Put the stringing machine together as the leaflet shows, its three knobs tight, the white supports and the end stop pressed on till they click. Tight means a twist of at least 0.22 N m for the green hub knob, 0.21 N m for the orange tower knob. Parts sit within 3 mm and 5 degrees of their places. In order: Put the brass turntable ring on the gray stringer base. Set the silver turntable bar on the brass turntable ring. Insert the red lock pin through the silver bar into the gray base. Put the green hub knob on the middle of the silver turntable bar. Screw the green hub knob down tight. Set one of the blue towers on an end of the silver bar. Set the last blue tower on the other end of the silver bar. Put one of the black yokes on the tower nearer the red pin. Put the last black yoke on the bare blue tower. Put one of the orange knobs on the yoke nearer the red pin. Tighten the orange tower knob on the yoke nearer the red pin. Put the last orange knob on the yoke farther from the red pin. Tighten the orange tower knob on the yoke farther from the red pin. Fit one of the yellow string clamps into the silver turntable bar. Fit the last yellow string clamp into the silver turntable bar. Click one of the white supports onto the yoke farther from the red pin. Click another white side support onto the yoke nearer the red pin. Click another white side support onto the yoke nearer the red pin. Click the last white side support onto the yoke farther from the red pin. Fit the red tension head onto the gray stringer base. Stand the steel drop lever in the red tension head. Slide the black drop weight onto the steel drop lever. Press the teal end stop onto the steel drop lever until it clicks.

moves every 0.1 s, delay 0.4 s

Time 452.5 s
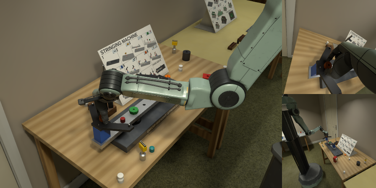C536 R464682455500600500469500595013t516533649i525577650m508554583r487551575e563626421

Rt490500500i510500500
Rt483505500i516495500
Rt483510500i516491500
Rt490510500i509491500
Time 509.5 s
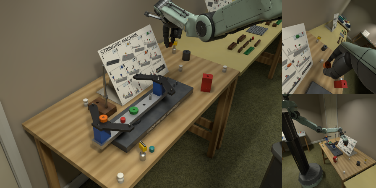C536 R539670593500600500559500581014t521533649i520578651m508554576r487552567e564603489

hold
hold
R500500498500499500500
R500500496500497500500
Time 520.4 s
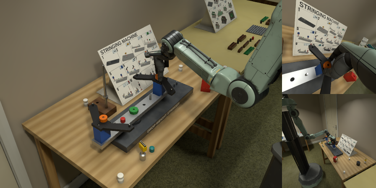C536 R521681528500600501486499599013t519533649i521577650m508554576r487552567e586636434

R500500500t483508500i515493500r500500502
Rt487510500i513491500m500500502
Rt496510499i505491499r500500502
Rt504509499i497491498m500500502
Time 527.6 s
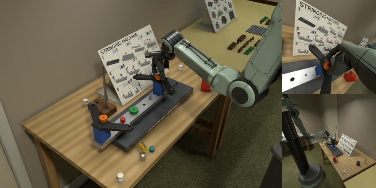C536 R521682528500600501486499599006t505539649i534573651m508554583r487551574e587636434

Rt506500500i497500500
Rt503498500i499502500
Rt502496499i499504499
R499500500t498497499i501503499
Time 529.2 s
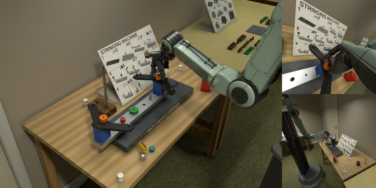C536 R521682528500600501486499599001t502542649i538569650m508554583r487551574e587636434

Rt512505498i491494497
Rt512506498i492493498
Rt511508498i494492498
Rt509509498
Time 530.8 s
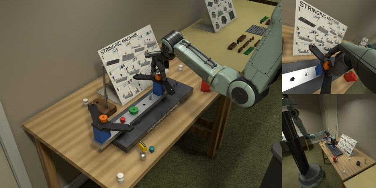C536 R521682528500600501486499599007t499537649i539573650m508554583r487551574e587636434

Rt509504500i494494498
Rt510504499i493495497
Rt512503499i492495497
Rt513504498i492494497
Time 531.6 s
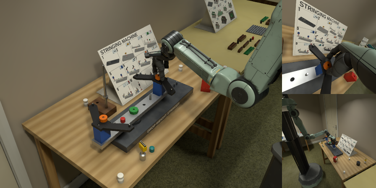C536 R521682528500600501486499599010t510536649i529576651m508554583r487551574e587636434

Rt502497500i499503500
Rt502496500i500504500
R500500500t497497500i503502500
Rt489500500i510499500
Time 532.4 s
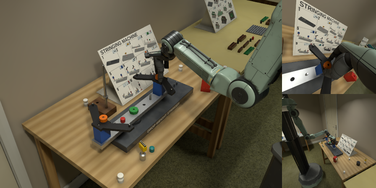C536 R521682528500600501486499599019t515529649i525581651m508554583r487551574e587636434

Rt507510499i495491498
Rt508508500i493491498
Rt508504500i494493498
Rt509504500i495494498
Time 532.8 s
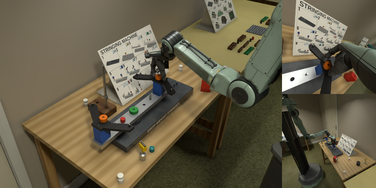C536 R521682528500600501486499599004t499539649i540571650m508554583r487551574e587636434

Rt510503500i494495498
Rt512503499i493495497
Rt513504499i492495497
Rt513505498i491494497
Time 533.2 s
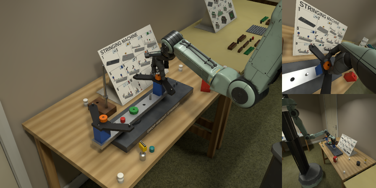C536 R521682528500600501486499599002t502541649i537570651m508554583r487551574e587636434

Rt513506498i492493497
Rt511508498i494491498
Rt509509498
Rt504498500i499501500
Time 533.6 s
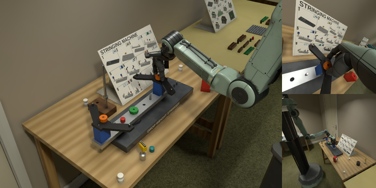C536 R521682528500600501486499599010t509536649i529576651m508554583r487551574e587636434

Rt502495499i499504499
Rt500496499i501503499
Rt492499500i507501500
Rt484504500i514496500
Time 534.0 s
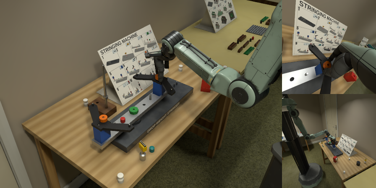C536 R521682528500600501486499599014t519533649i520578651m508554583r487551574e587636434

Rt482509500i517492500
Rt488510500i512490500
Rt496509500i503491499
Rt504509500i496491499
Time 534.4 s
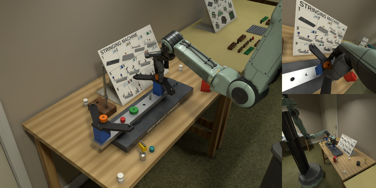C536 R521682528500600501486499599019t515529649i526581650m508554583r487551574e587636434

Rt508509500i494491498
Rt509505500i495493498
Rt508504500i495494498
Rt509503500i494495498
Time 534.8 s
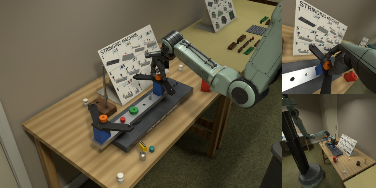C536 R521682528500600501486499599002t500540649i539570650m508554583r487551574e587636434

Rt510503499i493495497
Rt512503499i492495497
Rt513504498i492495497
Rt513506498i492493497
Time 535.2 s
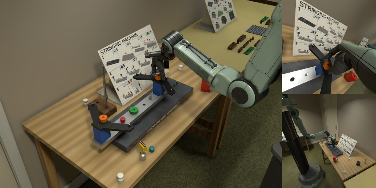C536 R521682528500600501486499599003t504540649i536571651m508554583r487551574e587636434

Rt512508498i493492498
Rt510509498
Rt505500500i498500500
Rt503497499i499503499
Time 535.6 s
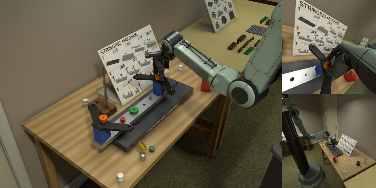C536 R521682528500600501486499599011t511534649i527576651m508554583r487551574e587636434

Rt501496499i499504499
Rt496498500i504502500
Rt488501500i512498500
Rt483507500i517493500
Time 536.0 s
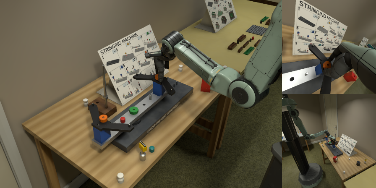C536 R521682528500600501486499599015t519532649i521579651m508554583r487551574e587636434

Rt484510500i515490500
Rt492510500i506491500
Rt502510500i499491499
Rt508510500i494491498
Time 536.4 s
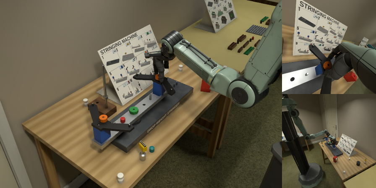C536 R521682528500600501486499599017t511530649i530580650m508554583r487551574e587636434

Rt509506500i494493498
Rt508504500
Rt509503499i495494497
Rt509503499i493495497
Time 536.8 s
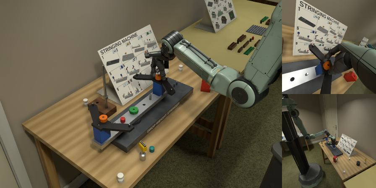C536 R521682528500600501486499599001t501542649i539569650m508554583r487551574e587636434

Rt511503499i492495497
R500500499t512504498i492495497
Rt512505498i492494497
Rt512507498i493493498
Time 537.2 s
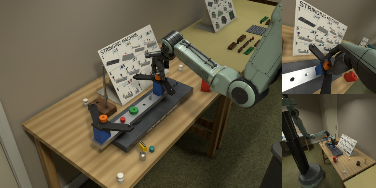C536 R521682528500600501486499599004t505540649i536571651m508554583r487551574e587636434

Rt511508498i495491498
Rt506500500i497500500
Rt503498500i498502500
Rt502496500i499504500
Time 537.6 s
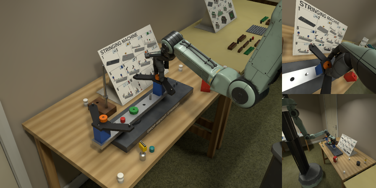C536 R521682528500600501486499599012t513534649i525577650m508554583r487551574e587636434

Rt498497499i501502499
Rt491499499i509500499
Rt483505500i515495500
Rt482509500i516491500
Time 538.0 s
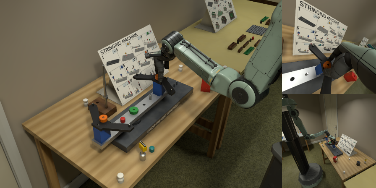C536 R521682528500600501486499599016t520531649i520580651m508554583r487551574e587636434

Rt489510500i510491500
Rt499510500i502491499
Rt506510500i496491499
Rt508509500i493490498
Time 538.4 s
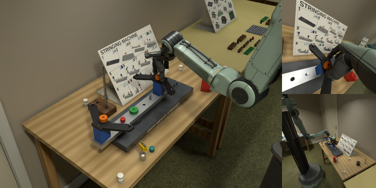C536 R521682528500600501486499599015t506531649i533578650m508554583r487551574e587636434

Rt508505500i494493498
Rt509504500
Rt510504499i494494497
Rt511503499i493495497
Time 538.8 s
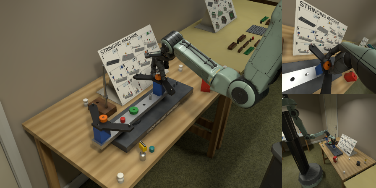C536 R521682528500600501486499599001t501542649i538570651m508554583r487551574e587636434

Rt511504499i491495497
Rt511504498i491494497
Rt511506498i492493497
Rt510507497i494491497
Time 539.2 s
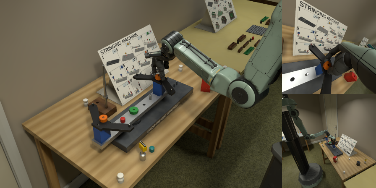C536 R521682528500600501486499599005t506539649i535573651m508554583r487551574e587636434

Rt509508498i497491498
Rt504498500i498501500
Rt502495500i499504500
Rt500495500
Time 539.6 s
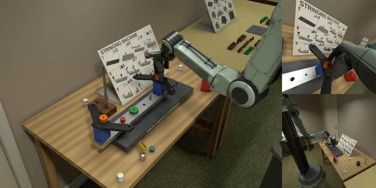C536 R521682528500600501486499599012t515534649i523577650m508554583r487551574e587636434

Rt494498500i506501500
Rt485503500i513497500
Rt481508500i517492500
Rt485510500i514491500
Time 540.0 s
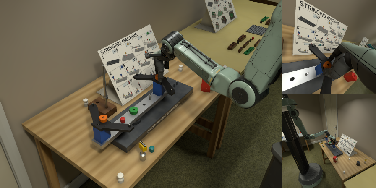C536 R521682528500600501486499599017t520530649i520580650m508554583r487551574e587636434

Rt495510499i505491499
Rt504510499i498491498
Rt508510500i493490498
Rt508505500i494492498
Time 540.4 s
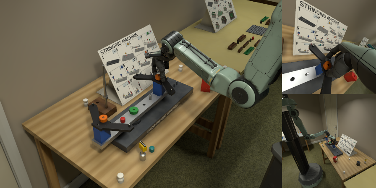C536 R521682528500600501486499599012t502534649i537576651m508554583r487551574e587636434

Rt508504500i494493498
Rt509503499i494494497
Rt511503499i493495497
Rt512503499i492495497
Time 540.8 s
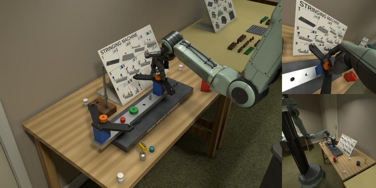C536 R521682528500600501486499599001t502542649i538570651m508554583r487551574e587636434

Rt513504499i492494497
Rt513505498i492493497
Rt512507498i493491497
hold
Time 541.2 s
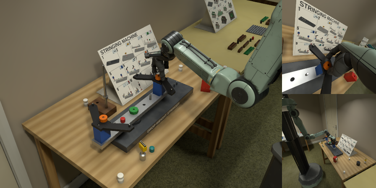C536 R521682528500600501486499599007t506538648i533574651m508554583r487551574e587636434

Rt504499500i497499500
Rt502497500i499502500
Rt501495500i499504500
R500500500t497497500i503502500
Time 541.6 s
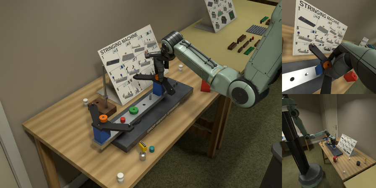C536 R521682528500600501486499599013t518534649i522578650m508554583r487551574e587636434

Rt489500500i510499500
Rt483506500i516494500
Rt483510500i516491500
Rt491510499i509491499
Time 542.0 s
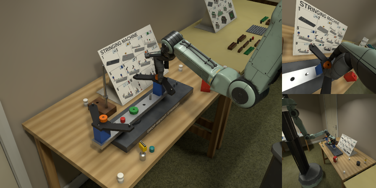C536 R521682528500600501486499599019t520529649i520581651m508554583r487551574e587636434

Rt500510499i500491498
Rt507510500i495491498
Rt508508500i494491498
Rt508504500i495493498
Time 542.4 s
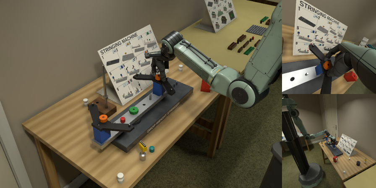C536 R521682528500600501486499599006t499537649i540572651m508554583r487551574e587636434

Rt508503500i494494498
Rt509503499i493495497
Rt511503499i492495497
Rt513503498i492495497
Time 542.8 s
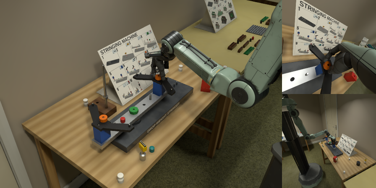C536 R521682528500600501486499599001t502542649i538570650m508554583r487551574e587636434

Rt513505498i492494497
Rt513506498i493492497
Rt511508498i494491498
Rt509509498i497491498
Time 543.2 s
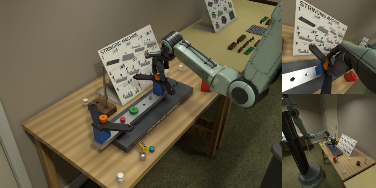C536 R521682528500600501486499599008t506537649i532574651m508554583r487551574e587636434

Rt503498500i498501500
Rt502495500i500504500
Rt500496500
Rt493499500i507501500
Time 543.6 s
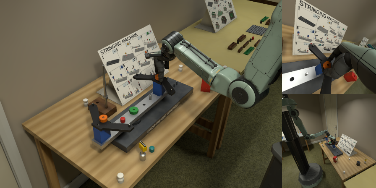C536 R521682528500600501486499599013t518533649i521578651m508554583r487551574e587636434

Rt485504500i514496500
Rt482509500i517491500
Rt487510499i512490499
Rt496510500i503491499
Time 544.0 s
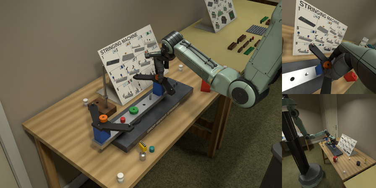C536 R521682528500600501486499599019t519529649i521581651m508554583r487551574e587636434

Rt504509500i496491498
Rt508509500i494491498
Rt508505500i495493498
Rt508504500i495494498
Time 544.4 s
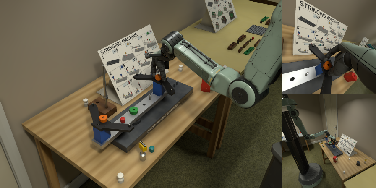C536 R521682528500600501486499599005t500538649i540572650m508554583r487551574e587636434

Rt509503500i494495498
Rt510503499i493495497
Rt512503498i492495497
Rt513504498i492494497
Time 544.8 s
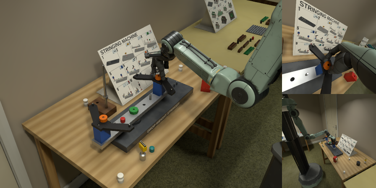C536 R521682528500600501486499599001t502542649i537570650m508554583r487551574e587636434

Rt513505498i492493497
Rt512508498i493492498
Rt510509498
Rt505500500i498500500
